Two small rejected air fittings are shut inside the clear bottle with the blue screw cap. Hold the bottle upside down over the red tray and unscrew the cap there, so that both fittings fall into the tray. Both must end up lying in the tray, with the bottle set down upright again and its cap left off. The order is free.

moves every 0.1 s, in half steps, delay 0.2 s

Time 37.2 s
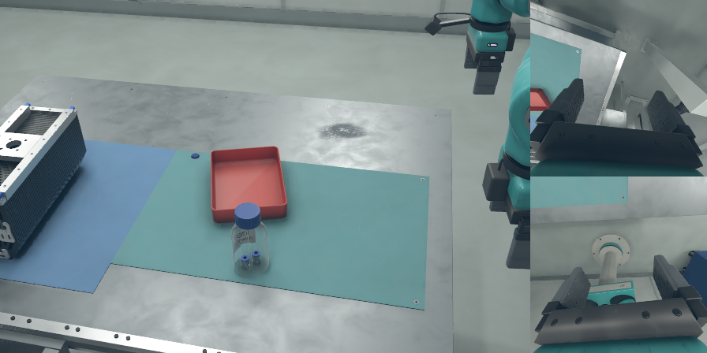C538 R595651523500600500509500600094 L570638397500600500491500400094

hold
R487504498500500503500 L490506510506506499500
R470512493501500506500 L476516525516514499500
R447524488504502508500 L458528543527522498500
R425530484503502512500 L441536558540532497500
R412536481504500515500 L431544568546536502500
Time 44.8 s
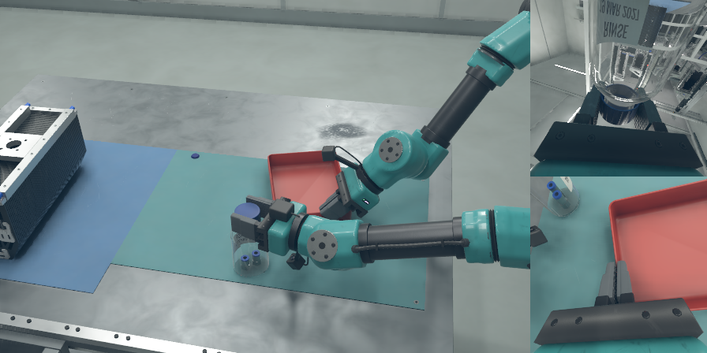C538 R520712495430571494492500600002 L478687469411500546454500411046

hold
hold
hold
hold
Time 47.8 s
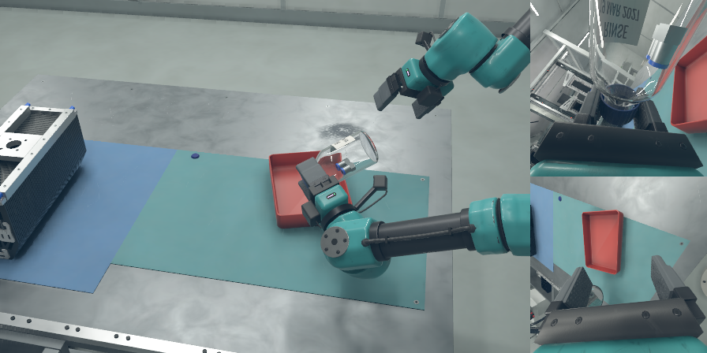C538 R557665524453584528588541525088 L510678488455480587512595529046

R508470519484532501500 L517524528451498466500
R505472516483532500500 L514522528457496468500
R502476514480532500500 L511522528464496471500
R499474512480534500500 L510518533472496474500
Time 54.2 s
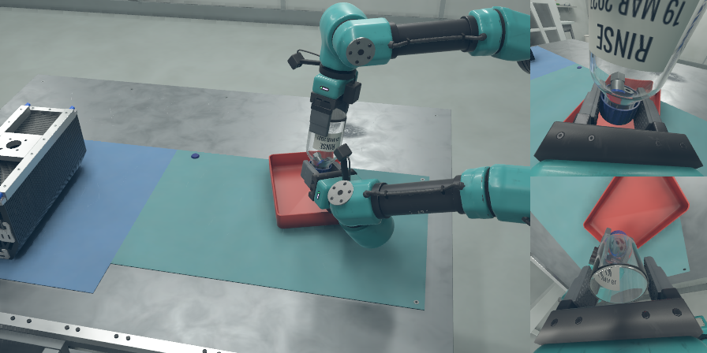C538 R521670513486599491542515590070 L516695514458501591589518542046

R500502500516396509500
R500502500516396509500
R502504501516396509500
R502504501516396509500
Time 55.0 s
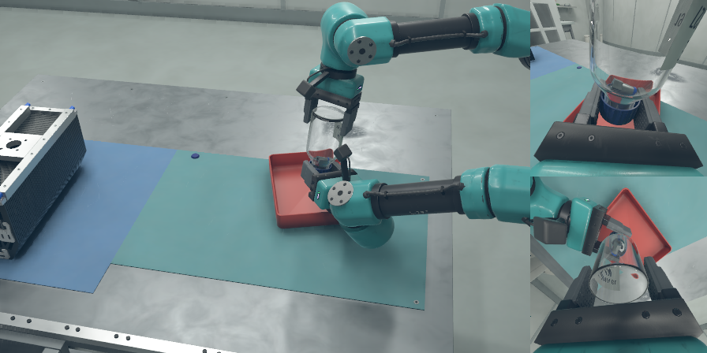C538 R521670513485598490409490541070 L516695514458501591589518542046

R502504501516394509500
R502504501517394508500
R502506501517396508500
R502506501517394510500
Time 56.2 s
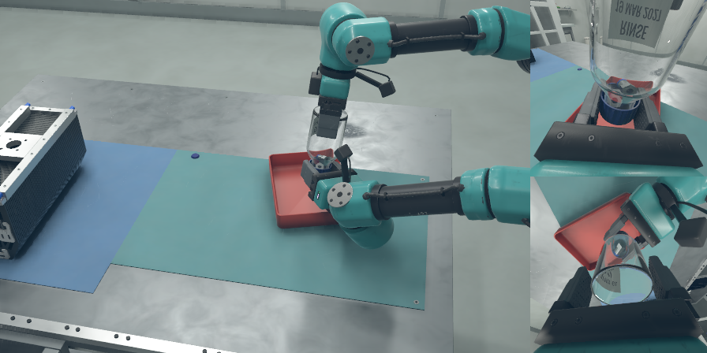C538 R521670514486598489487488402082 L516694514458500591589519541046

R500500500494552495500
R500500500490572493500
R500500500487586490500
R500500500487592490500
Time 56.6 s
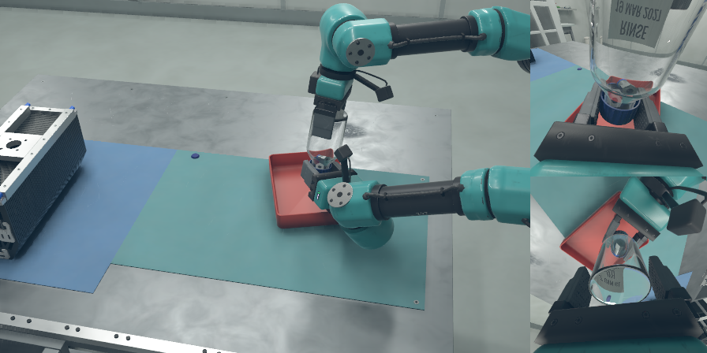C538 R521670513486598490461485409082 L516695514458500591589519541046

R500500500487594490500
R500498500486592492500
R500500500486592492500
R502500501487592490500
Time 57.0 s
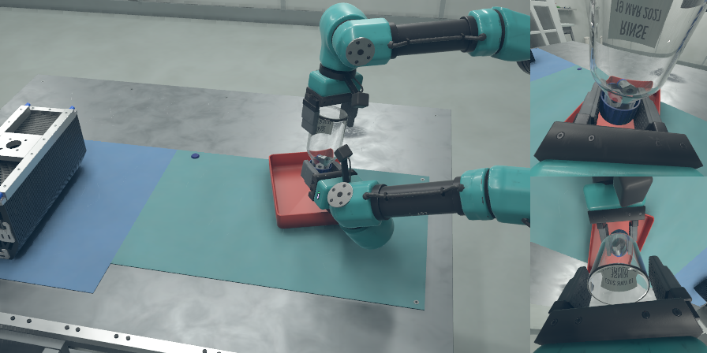C538 R521670513486598490411483457082 L516695514458500591589519541046

R500500500486594489500
R500500500487594490500
R500500500487594490500
R500500500486592492500
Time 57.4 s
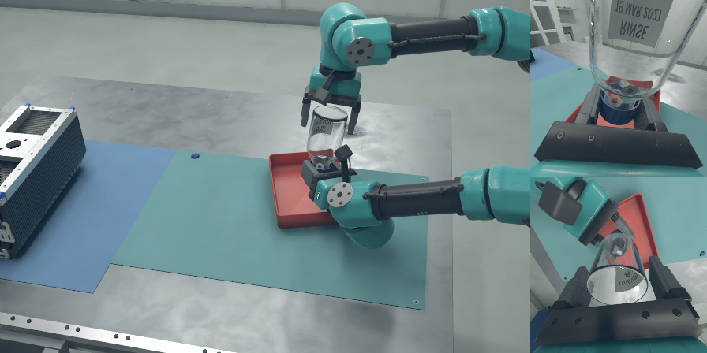C538 R521670514486598490404489526082 L516695514458500591589519541046

R500500500486590492500
R500500500489580492500
R500500500490562493500
R500500500495536496500
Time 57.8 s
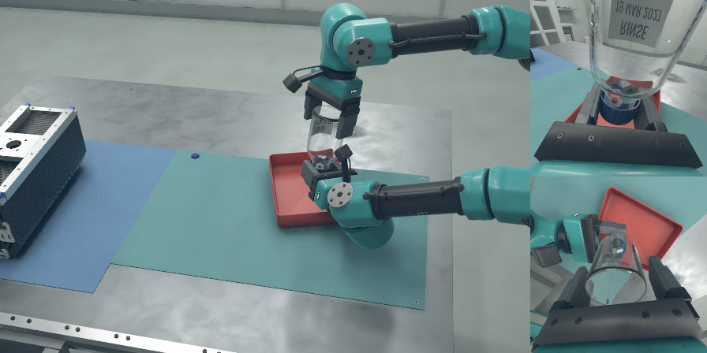C538 R521670514485598490443500582082 L516695514458500591589519541046

R500500500498512499500
hold
hold
R500500500500500500460
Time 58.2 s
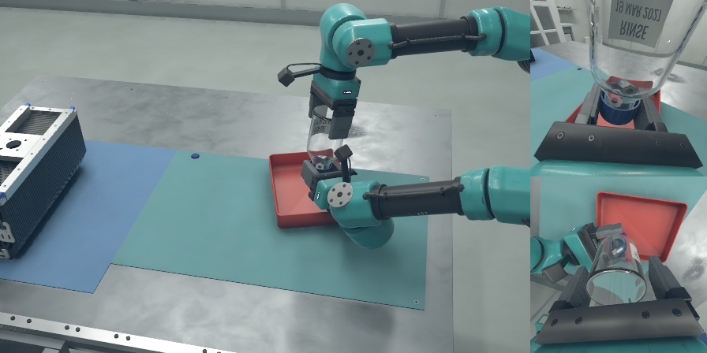C538 R521670513486598490463504593082 L516695514458500591589519541046

R500500500500500500460
R500500500500500500460
R500498503500500500460
R500500503500496500490
R499500502503474502490
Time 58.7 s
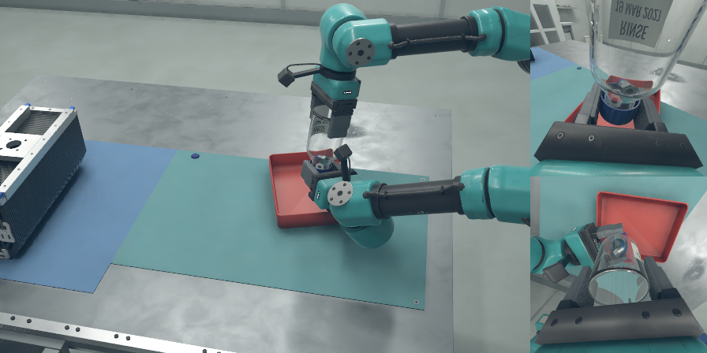C538 R521670513486598490462504593070 L516695514458501591589519541046

R500500500508448506490
R500500500511428508500
R500500500513414510500
R499500502514408508500
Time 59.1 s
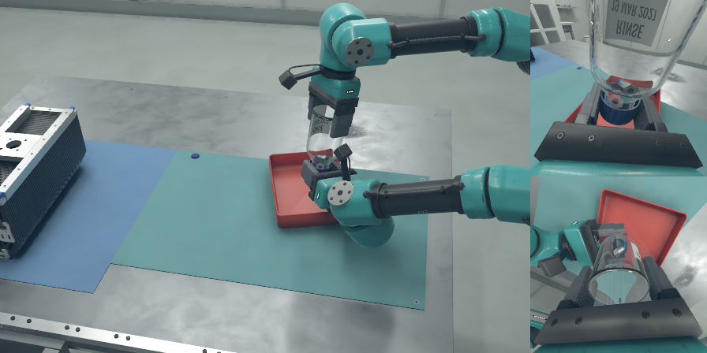C538 R521670513486598490445500584070 L516695514458501591589519542046

R500500503514404508500
R502502501513406510500
R502500501513406510500
R500500500514406508500
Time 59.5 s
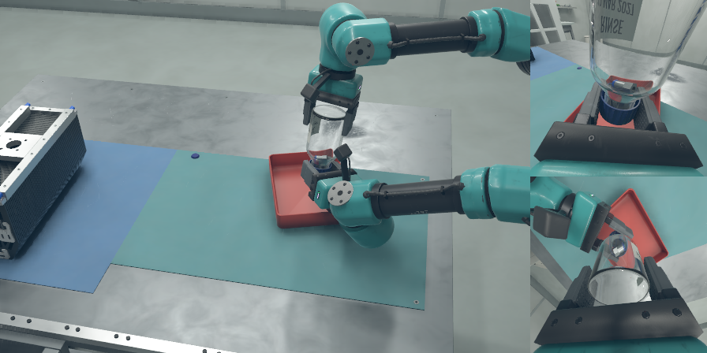C538 R521670513486598490405489531070 L516695514458501591589518542046

R500502500514406508500
R502502501513408510500
R502502501513406510500
R502500501514406508500
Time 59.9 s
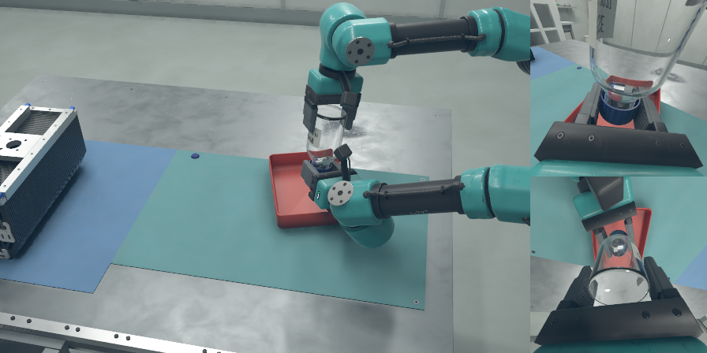C538 R521670513486598490410483461070 L516695514458501591589518542046

R500502500514408508500
R500502500512422507500
R502500501511438506500
R503492500508464503500
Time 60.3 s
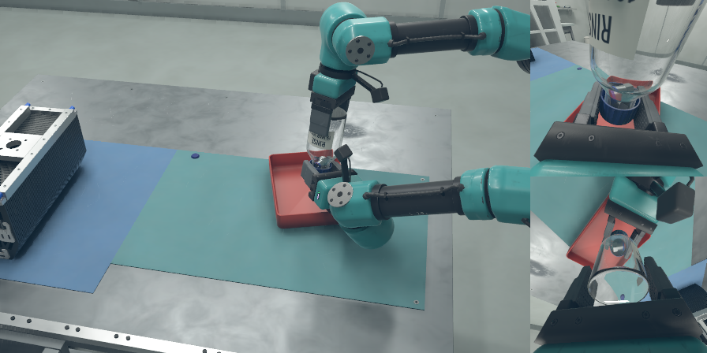C538 R521670514486598489458484411070 L516695514458500591589519541046

R503484502
R503486502
hold
hold
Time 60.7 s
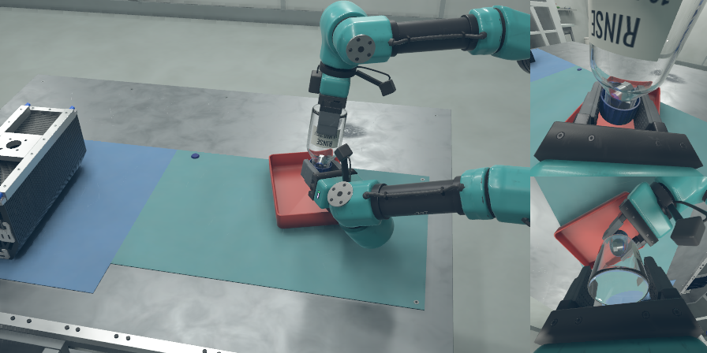C538 R521669513485598489487488402070 L516694514458500591589519541046

R503488502
R505478504
R505476504
R503480502
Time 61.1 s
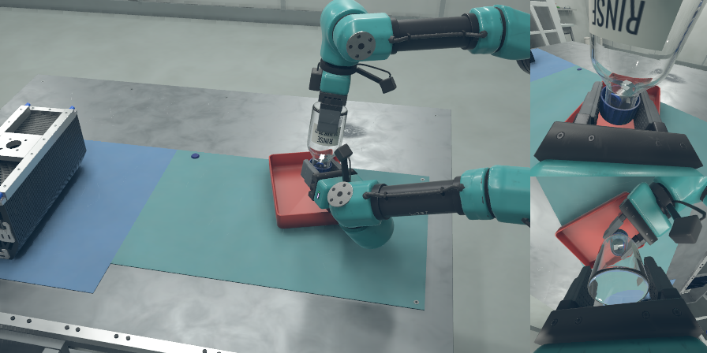C538 R521667514486598489487487402070 L516694514458500591589519541046

R503488500500498500500
hold
hold
hold
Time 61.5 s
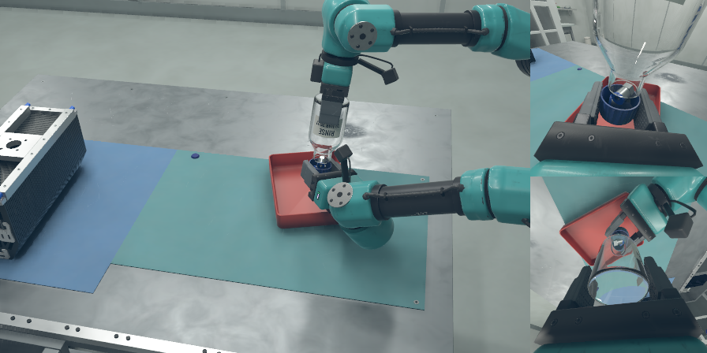C538 R522663514486598490487488402070 L516695514458500591589519541046

R504482501 L500500500497500508500
R508468503 L498500499492500517500
R514462505 L494500498486500529500
R516470505 L488500496480500540500
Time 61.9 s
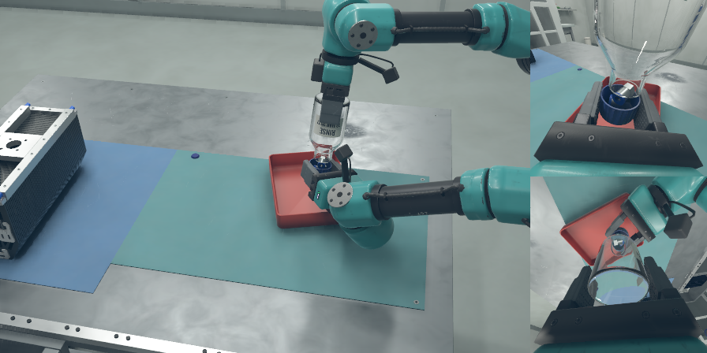C538 R522662514486599490487488402070 L516695514458500591589521541046

R516474502 L483498492475502546500
R510484500 L477498490469502552500
R506490499 L474500491464502551500
R503496500 L476506492462504547500
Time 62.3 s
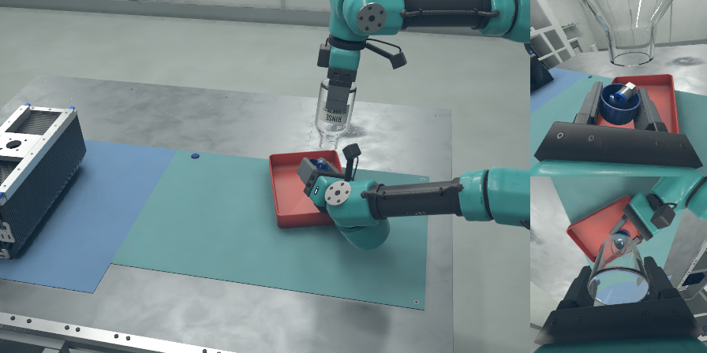C538 R525656515486598490487488402070 L513695513458501591579550536046

L479510492459506544500
L485512494455506544500
L492514497453508542500
L497516498454512541500
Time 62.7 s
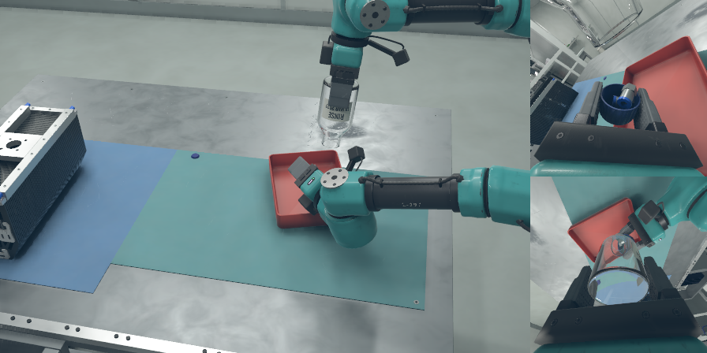C538 R526655515486598490487488402070 L508696511460512591555582514046

L501516498456514539500
L501518498456516539500
L500516500459520542500
L500512500462522544500
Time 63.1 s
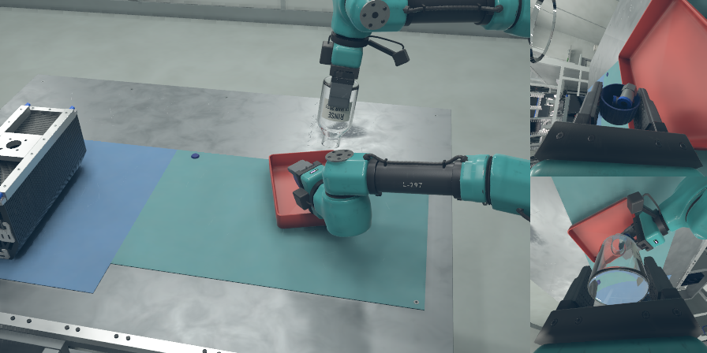C538 R526655515486598490487488402070 L507699510461530587526594479046

L500504500467524548500
L500498500471524548500
L500492500476524549500
L502486501477526550500
